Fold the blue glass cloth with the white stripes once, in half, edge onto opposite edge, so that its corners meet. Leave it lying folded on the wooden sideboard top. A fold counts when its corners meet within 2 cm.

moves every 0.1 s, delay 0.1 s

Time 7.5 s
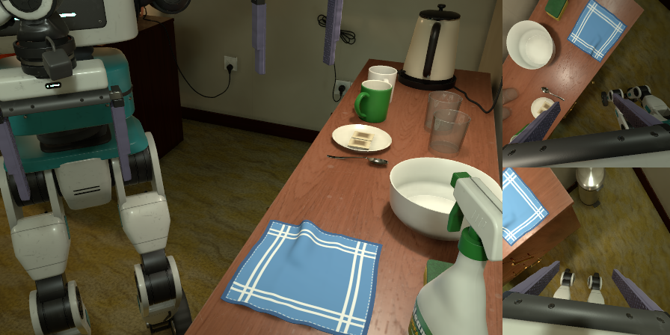C531 R438591386500600500407500462128e364538378 L521567449500600500407500462128e522508524

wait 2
L502503498498497501500
L505507496495493503500
L508511493493489505500
L509516488492486507500
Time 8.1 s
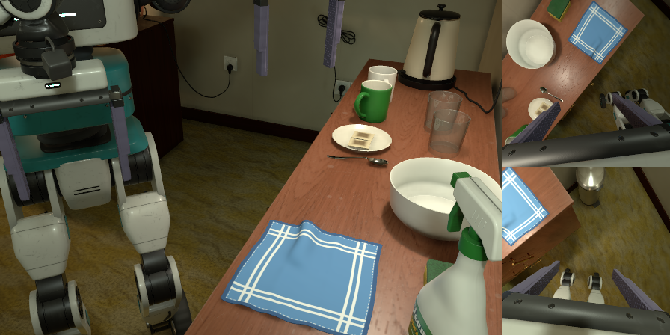C531 R437591386500600500407500462128e364538378 L522568448498600496409497458128e523512525

L507520483490484510500
L504524477490483511500e511545500
L499525469490483512500e511547493
L492525463491485513500
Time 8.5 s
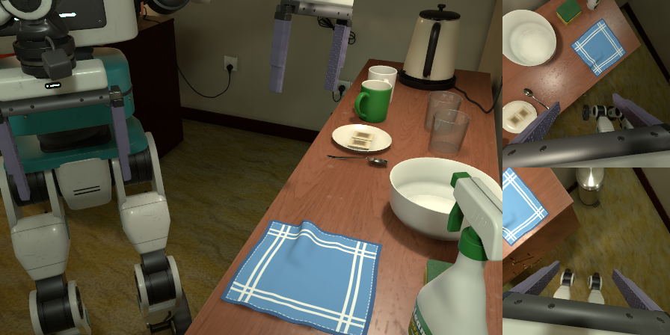C531 R438591386500600500407500462128e364538378 L525577440487597480424477439128e527528527

Re500500501 L485522458492488512500e508544479
L481519456494490511500e507539473
L478514456495493510500e504532472
L477509462495495508500e502524473
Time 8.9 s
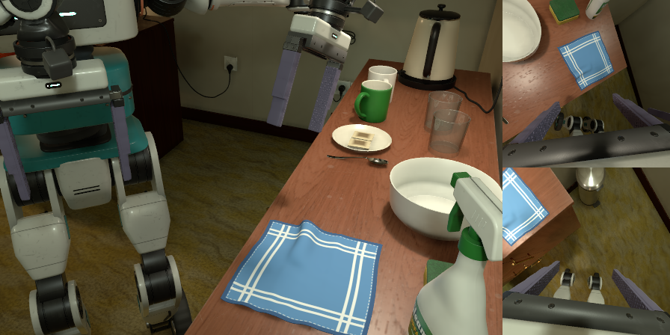C531 R438591386500600500407500462128e364538378 L518587420473589464445455430128e531551514

L479506470497496506500e501516479
L485503478498498503500e501509484
L491501488498499502500e500504492
L497500496
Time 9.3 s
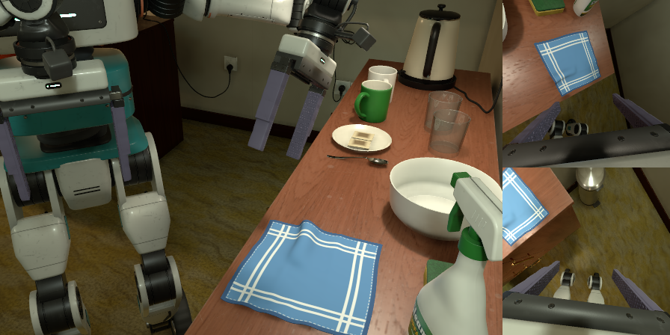C531 R438591386500600500407500462128e364538378 L510590409468586460452448429128e532556507

hold
L500500500
hold
L499501498501500499460
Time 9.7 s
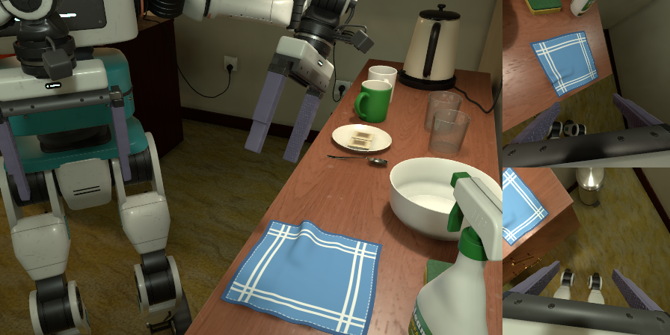C531 R438591386500600500407500462128e364538378 L509590407467585458453447429128e532557507

L495505486504499497460
L491509474507497496460
L488512465509496494460
L486514462511495492460
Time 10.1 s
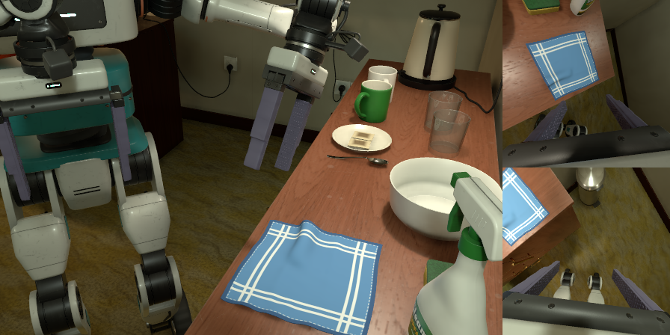C531 R438591386500600500407500462128e364538378 L506594397473590466453457423085e530562489

L485517461512494491460
L486520461512494491469
L487522464513494491500
L489524468513494491500
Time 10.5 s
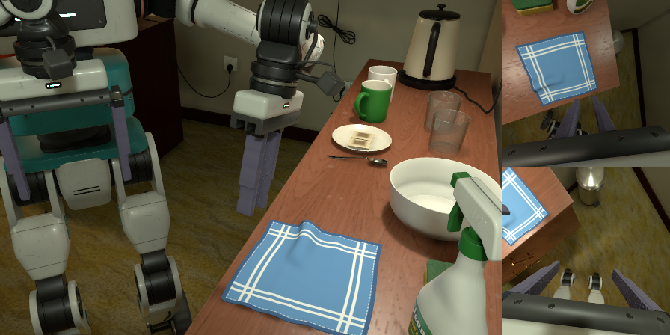C531 R438591386500600500407500462128e364538378 L500601382486597481455477414032e523563467

L490525472512494491500
L492525476510494492500
L494524481506496495500
L496521486503498497500
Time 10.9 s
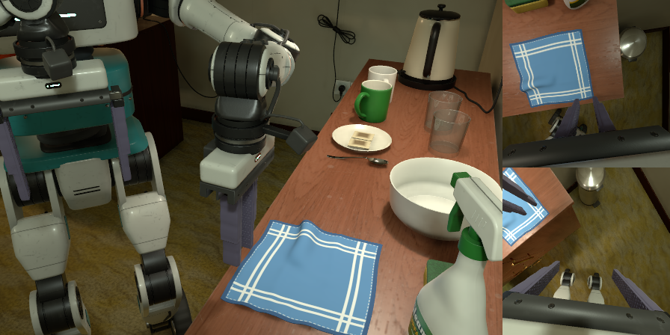C531 R437591386500600500407500462128e364538378 L496612370499600499461499408032e507561443

L498513493
hold
hold
hold
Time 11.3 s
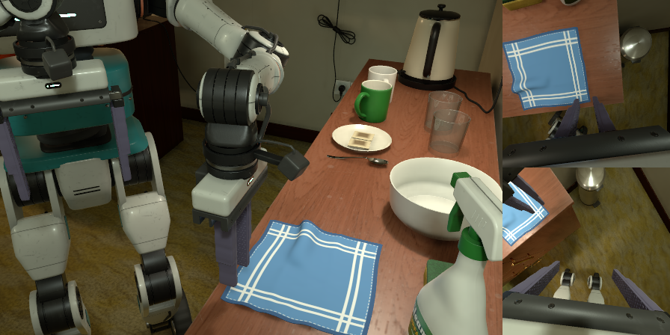C531 R438591386500600500407500462128e364538378 L495616368500600500462500407032e504561441

L500508499
L500516499
L499521499
L499521499
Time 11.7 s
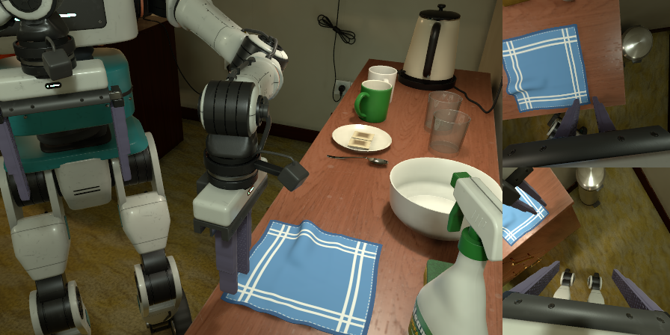C531 R438591386500600500407500462128e364538378 L495622368500600500462500408032e503564442

L500519499
L500515499
L500512500
L500509500
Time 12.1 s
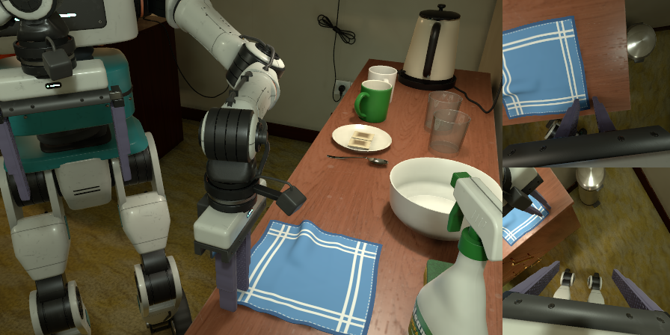C531 R438591386500600500407500462128e364538378 L495628367500600500462500408032e502566442

L500505500
hold
hold
L501503502500500500494
L502503503
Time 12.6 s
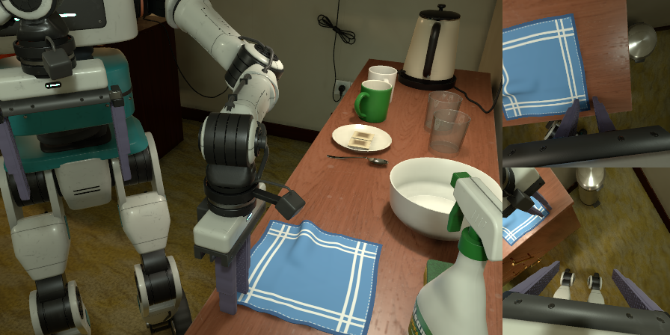C531 R437591386500600500407500462128e364538378 L495629367500600500462500408032e502567442

L503503505
L503503507e507500506
L503503507
L503503505500500500494
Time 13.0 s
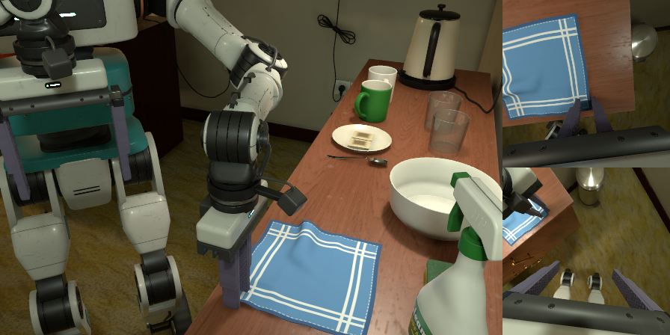C531 R438591386500600500407500462128e364538378 L496629369500600500462500408026e504567443

L502503504
L501503503500500500494
hold
L501503501501500500495
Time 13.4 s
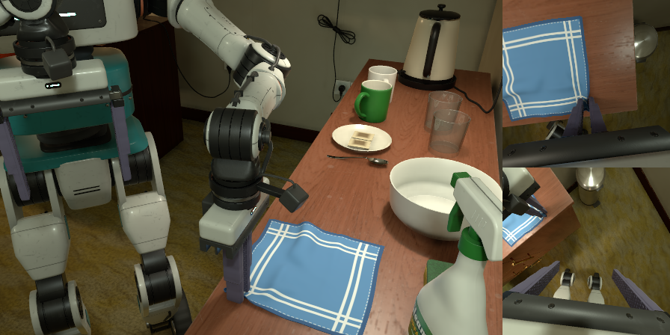C531 R437591386500600500407500462128e364538378 L496629370500600499462500408014e505567445

hold
L500503501500500500497
hold
L500503501500500500497
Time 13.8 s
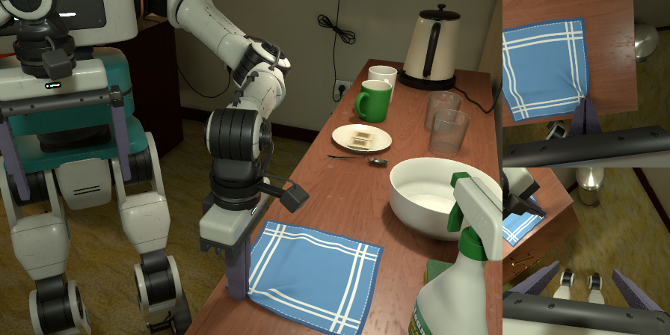C531 R437591386500600500407500462128e364538378 L497629371500600500462500408003e505567445

hold
hold
L501496502500500500504
L502486504
L503477507497500502500
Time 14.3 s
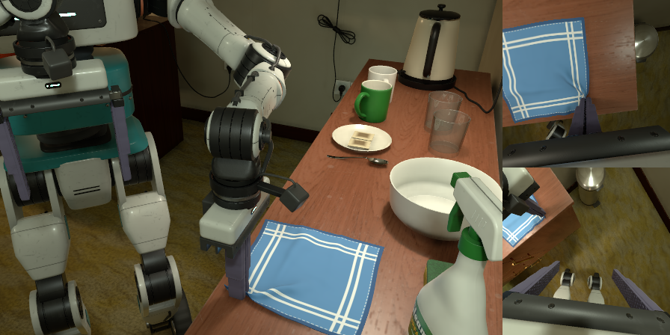C531 R438591386500600500407500462128e364538378 L497628371500600500462500408002e506567445

L503472510494500503500
L506470516491500504500
L508469520488500506500
L510473525487500507500
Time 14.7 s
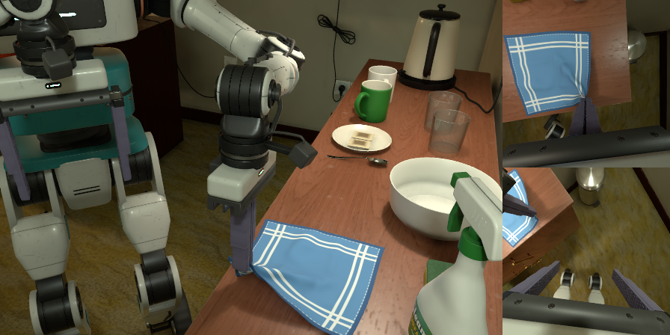C531 R438591386500600500407500462128e364538378 L498617375497599490462490408002e514566454

L512478530487500507500
L513485532486501507500e526498563
L513492534486501507500
L513500535486500507500
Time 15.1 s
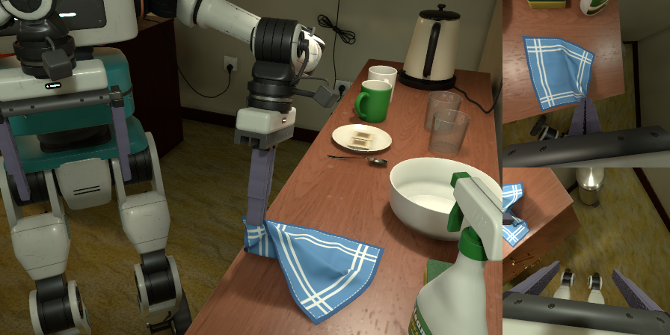C531 R438591386500600500407500462128e364538378 L503607388488594469464467413002e526567479

L513507534487500507500
L511511529489500506500
L509513523490500504500
L506510514494500502500
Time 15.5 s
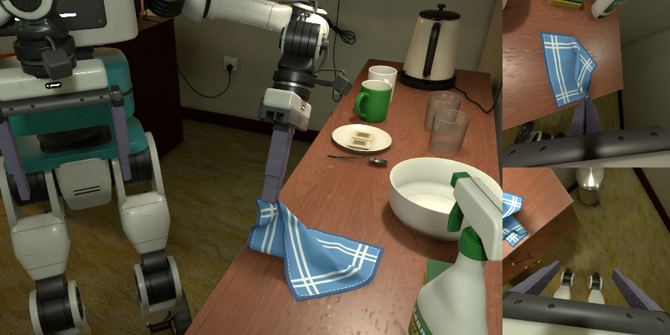C531 R438591386500600500407500462128e364538378 L509610404479584450468446422002e531555515

hold
hold
hold
hold
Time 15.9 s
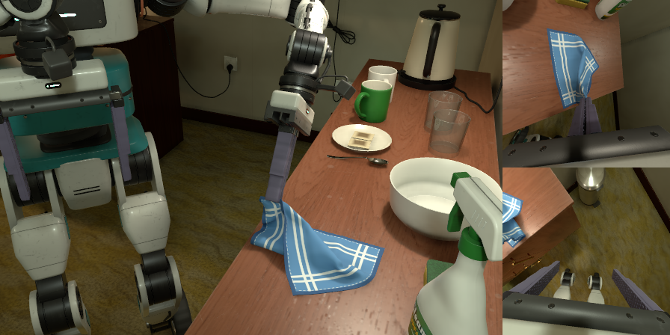C531 R438591386500600500407500462128e364538378 L510611406478582447469443424002e531553517

hold
L500500500
hold
hold
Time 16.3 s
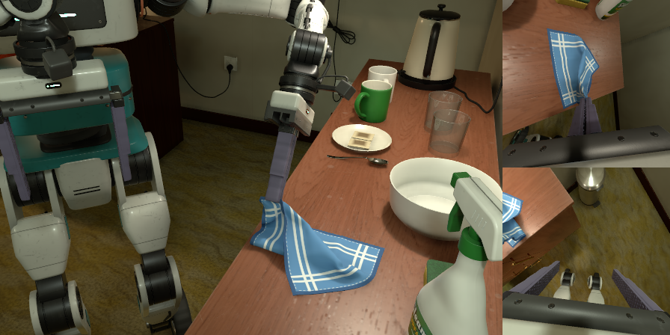C531 R438591386500600500407500462128e364538378 L510611406478582447469443424002e531553517

L499509509497499501500
L499519517495498502500
L500523519494498503500
L503523516496498502500
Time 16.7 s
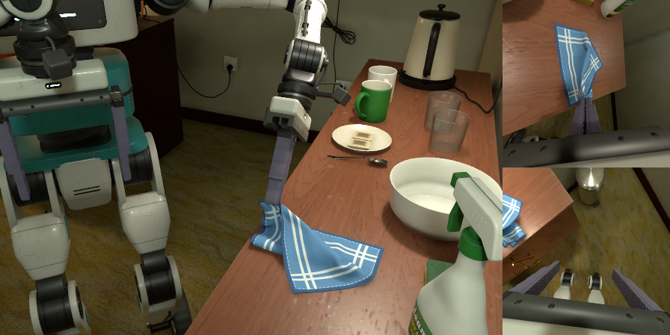C531 R437591386500600500407500462128e364538378 L510618412478578441472437427002e530544523

L503520511498499501500
L503516508
L502509505
hold
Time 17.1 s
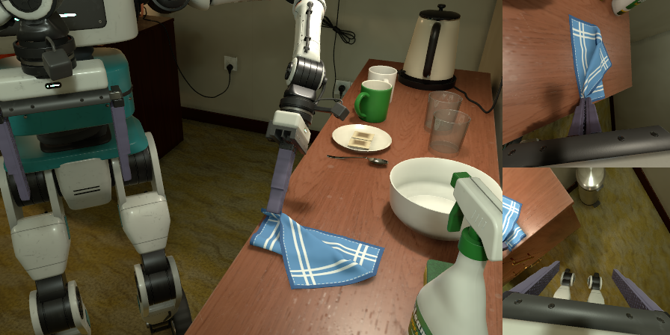C531 R438591386500600500407500462128e364538378 L511625416478577440473436428002e529541524

hold
hold
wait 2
L500500500500499500520
hold
